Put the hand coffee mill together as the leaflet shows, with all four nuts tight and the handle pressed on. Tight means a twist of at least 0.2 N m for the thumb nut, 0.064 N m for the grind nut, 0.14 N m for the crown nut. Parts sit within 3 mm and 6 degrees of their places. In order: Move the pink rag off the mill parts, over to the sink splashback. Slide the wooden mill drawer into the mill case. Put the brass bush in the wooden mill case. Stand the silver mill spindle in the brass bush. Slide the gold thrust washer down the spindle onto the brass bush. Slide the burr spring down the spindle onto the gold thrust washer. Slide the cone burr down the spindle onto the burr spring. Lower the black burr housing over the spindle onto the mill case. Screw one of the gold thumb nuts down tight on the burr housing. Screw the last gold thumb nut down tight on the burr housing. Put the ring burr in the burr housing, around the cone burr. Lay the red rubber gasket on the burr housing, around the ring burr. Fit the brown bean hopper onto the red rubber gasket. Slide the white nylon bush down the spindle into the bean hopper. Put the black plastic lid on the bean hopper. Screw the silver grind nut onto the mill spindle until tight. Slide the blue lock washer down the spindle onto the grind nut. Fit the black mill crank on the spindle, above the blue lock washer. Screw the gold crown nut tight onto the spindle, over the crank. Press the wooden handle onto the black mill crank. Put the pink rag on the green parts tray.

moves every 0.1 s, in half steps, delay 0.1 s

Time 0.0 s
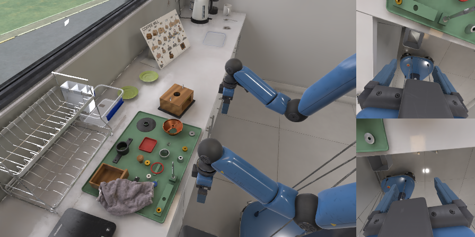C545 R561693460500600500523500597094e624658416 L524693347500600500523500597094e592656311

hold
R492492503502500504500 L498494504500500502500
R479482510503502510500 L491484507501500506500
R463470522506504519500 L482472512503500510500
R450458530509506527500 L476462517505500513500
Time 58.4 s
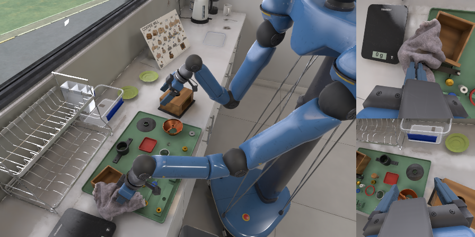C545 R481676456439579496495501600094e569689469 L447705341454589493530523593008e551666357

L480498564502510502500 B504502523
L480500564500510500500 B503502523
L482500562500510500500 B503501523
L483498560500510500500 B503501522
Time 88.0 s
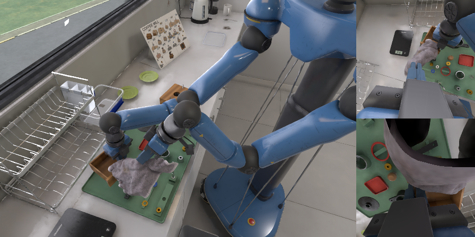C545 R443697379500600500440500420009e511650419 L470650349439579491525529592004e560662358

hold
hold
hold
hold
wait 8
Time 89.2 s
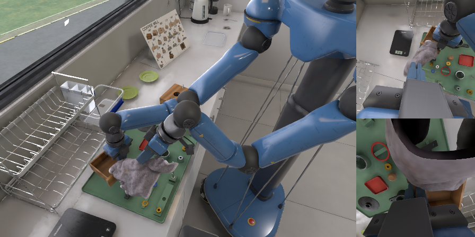C545 R443697379500600500440500420009e511650419 L470650349439579491525529592004e560662358

hold
L501500490
L503502478498498500500
L504502466498496498500
L505502458498496498500
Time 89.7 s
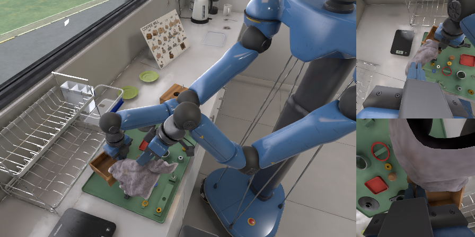C545 R443697379500600500440500420009e511650419 L470651347439579491524530592004e561662357

L505502456498496498500
L506504454498496498500
L506502454498496498500
L505502456498496498500
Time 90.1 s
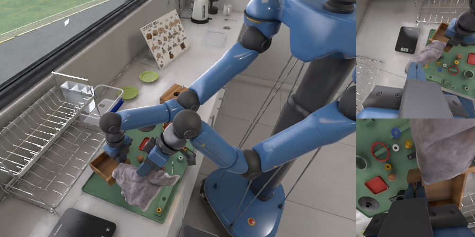C545 R443697379500600500440500420009e511650419 L471651337441580488522530593004e561662353

L505502456498494498500
L503502456
L502502464500496500500
L503502476
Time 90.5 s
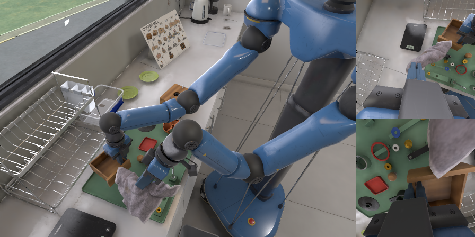C545 R443697379500600500440500420009e511650419 L472652327443581485520531593004e561661348

L503500488498498498500
hold
L502498502500500500500
hold
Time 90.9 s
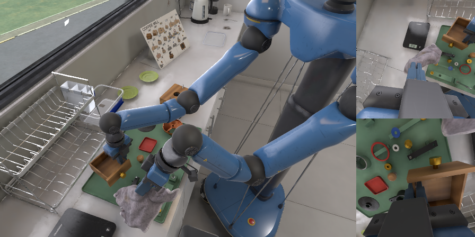C545 R443697379500600500440500420009e511650419 L472652324444581484519531593004e561661347

hold
hold
hold
hold
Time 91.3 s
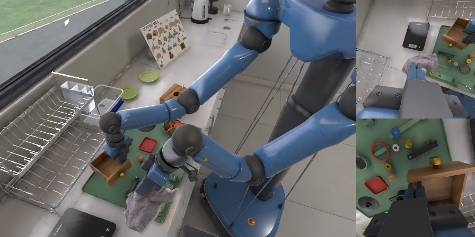C545 R443697379500600500440500420009e511650419 L472652324444581485519531593004e561661347

hold
hold
hold
hold
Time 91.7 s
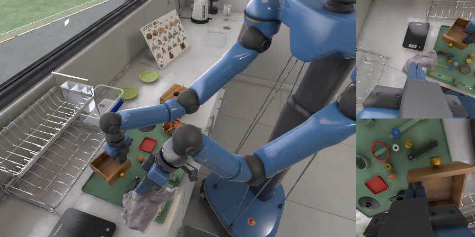C545 R443697379500600500440500420009e511650419 L472652324444581485519531593004e561661347

hold
hold
hold
hold
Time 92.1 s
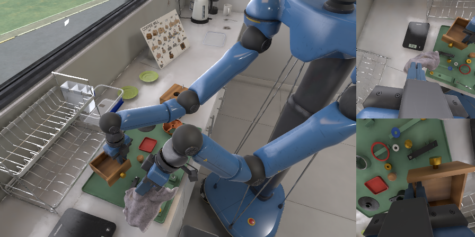C545 R443697379500600500440500420009e511650419 L472652324444581485519531593004e561661347

hold
hold
hold
hold
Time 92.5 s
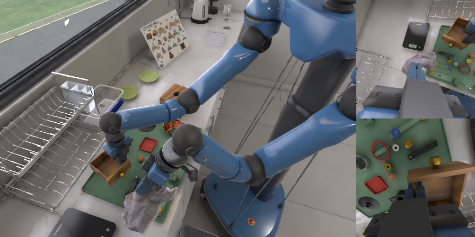C545 R443697379500600500440500420009e511650419 L472652324444581485519531593004e561661347

hold
hold
hold
hold
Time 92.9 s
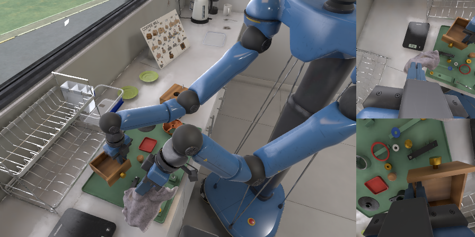C545 R443697379500600500440500420009e511650419 L472652324444581485519531593004e561661347

hold
hold
hold
hold
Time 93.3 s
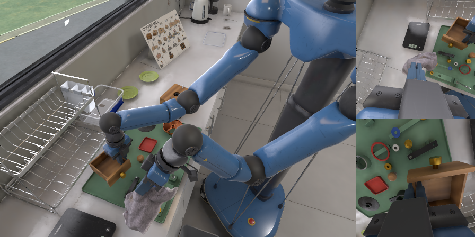C545 R443697379500600500440500420009e511650419 L472652324444581485519531593004e561661347

hold
hold
hold
hold
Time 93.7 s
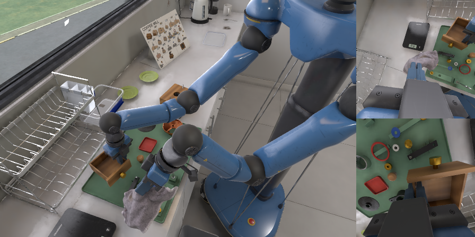C545 R443697379500600500440500420009e511650419 L472652324444581485519531593004e561661347

hold
hold
hold
hold
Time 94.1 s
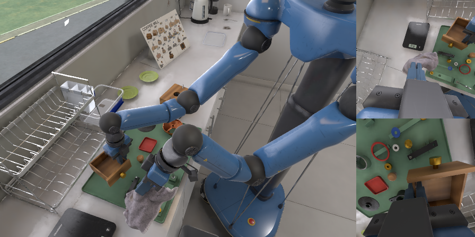C545 R443697379500600500440500420009e511650419 L472652324444581485519531593004e561661347

hold
hold
hold
hold
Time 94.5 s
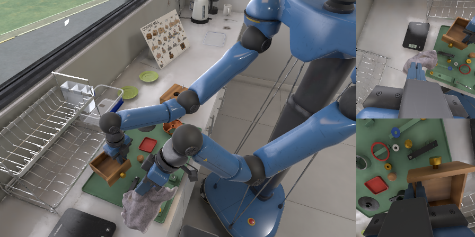C545 R443697379500600500440500420009e511650419 L472652324444581485519531593004e561661347

hold
hold
hold
hold
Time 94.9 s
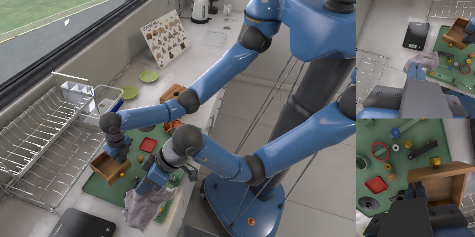C545 R443697379500600500440500420009e511650419 L472652324444581485519531593004e561661347

hold
hold
hold
hold
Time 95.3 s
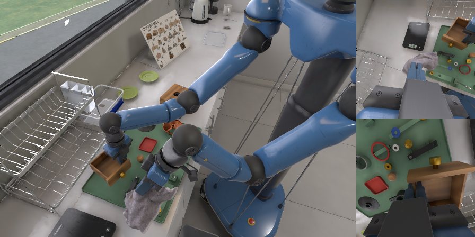C545 R443697379500600500440500420009e511650419 L472652324444581485519531593004e561661347

hold
hold
hold
hold
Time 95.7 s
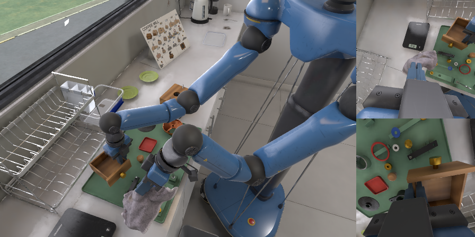C545 R443697379500600500440500420009e511650419 L472652324444581485519531593004e561661347

hold
hold
hold
hold
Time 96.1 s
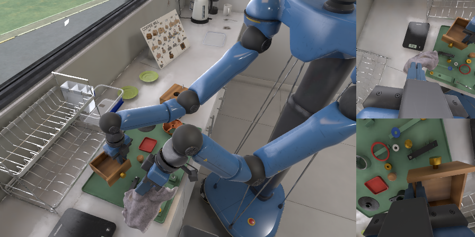C545 R443697379500600500440500420009e511650419 L472652324444581485519531593004e561661347

hold
hold
L497504488
L491510473498500498500
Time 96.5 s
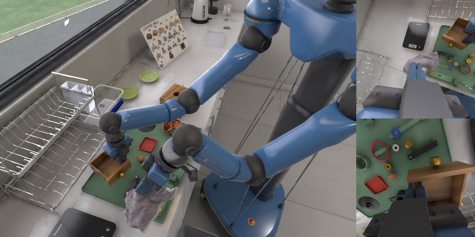C545 R443697379500600500440500420009e511650419 L472652324444581485519531593004e561661347

L487516458
L482522447498498496500
L483524444498498496500
L483524444498498496500
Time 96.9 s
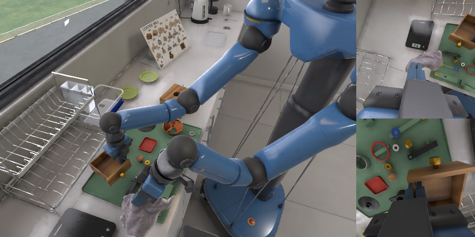C545 R443697379500600500440500420009e511650419 L469656316446583484519531593004e560659343

L483526444498498496500
L481526443498500496500
L484532448498500496500
L490538452498498496500
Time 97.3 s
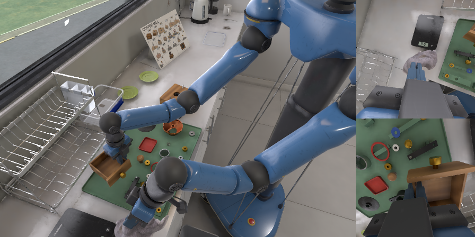C545 R443697379500600500440500420009e511650419 L465662303449584483520531593004e559655337

L495542461499498494500
L501540472501500494500
L506540481501500494500
L510544487501500494500
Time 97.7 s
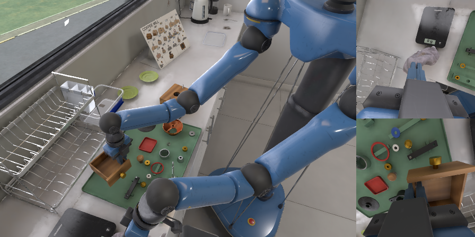C545 R443697379500600500440500420009e511650419 L464671294453587483521530593004e559652333

L509546489501500494500
L509546491503500494500
L511544491503500492500
L515546492503500492500
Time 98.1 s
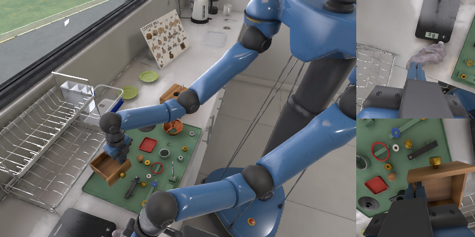C545 R443697379500600500440500420009e511650419 L465682292457589484522528593004e560654332

L519544492503500492500
L521542492503500490500
L523538491503500490500
L525536491503500490500
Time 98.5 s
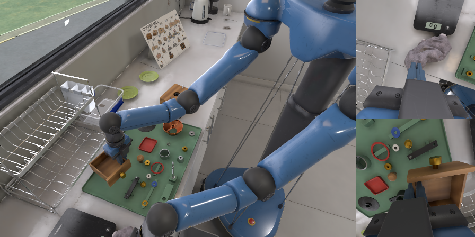C545 R443697379500600500440500420009e511650419 L469692290463592486524524594004e561655331

L527534491503500488500
L529532489503502488500
L529532489503502488500
L531532492503500488500
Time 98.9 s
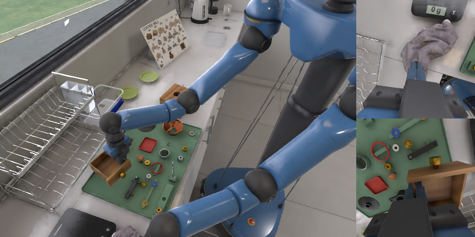C545 R443697379500600500440500420009e511650419 L475699287471595488527520594004e563656330

L531530490503500488500
L531532490503502488500
L531532490503502488500
L531530490503500488500
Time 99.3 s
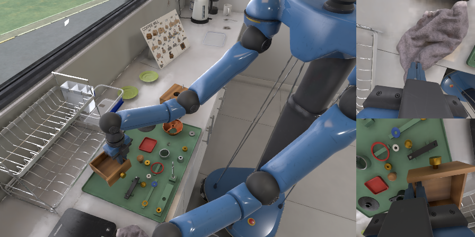C545 R443697379500600500440500420009e511650419 L482708285480598491529514595004e564656328

L527524491503500490500
L521516494501502494500
L510508497500500496500
hold
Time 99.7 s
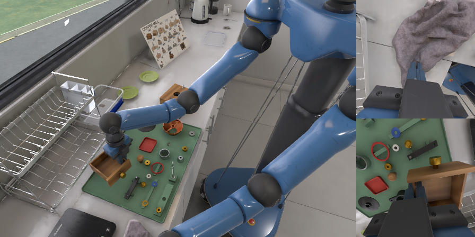C545 R443697379500600500440500420009e511650419 L487713283486599493530511595004e565657327

hold
hold
L502498500
L502498500500500500540
L502498500500500500540
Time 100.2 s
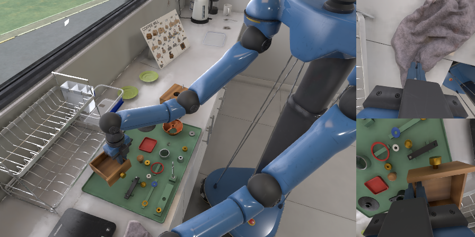C545 R443697379500600500440500420009e511650419 L487713283487599493530511595004e565656327

L502498502500500500540
L500500502500500500540
L500500500
hold
